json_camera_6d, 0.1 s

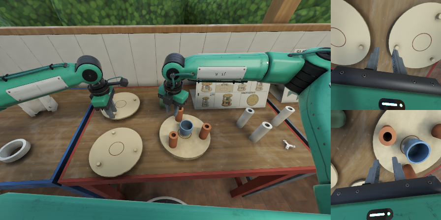R 29 6 544, 1 68 73, 82 42 -39, 28. L -233 12 545, 4 68 73, 6 73 -68, 28. Base. Camera 1346, 0 -69 -73
{"right": {"position": [0.029, 0.006, 0.544], "rotation": [0.575, -0.603, 0.552, 0.818, 0.419, -0.394], "gripper": 0.028}, "left": {"position": [-0.233, 0.012, 0.545], "rotation": [0.997, -0.075, 0.012, 0.063, 0.730, -0.680], "gripper": 0.028}, "base": [0.000, 0.000, 0.000]}

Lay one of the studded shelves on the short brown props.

{"right": {"position": [-0.010, 0.036, 0.528], "rotation": [0.311, -0.713, 0.629, 0.950, 0.226, -0.213], "gripper": 0.028}, "left": {"position": [-0.243, 0.048, 0.547], "rotation": [0.982, 0.089, -0.168, -0.180, 0.720, -0.670], "gripper": 0.028}, "base": [0.000, 0.000, 0.000]}
